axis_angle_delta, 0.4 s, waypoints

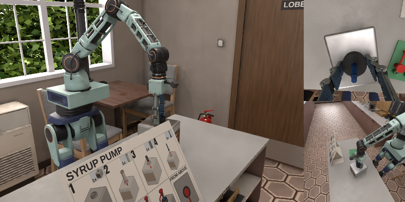R 541 74 175, 0 1 -100, 31 -95 -1, 57. Camera 1215 -774 598, -62 73 -30, 77 64 -1

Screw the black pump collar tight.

position: 0.0 0.0 0.0; rotation: -0.07 -0.02 1.00 0.3; gripper: 6.8
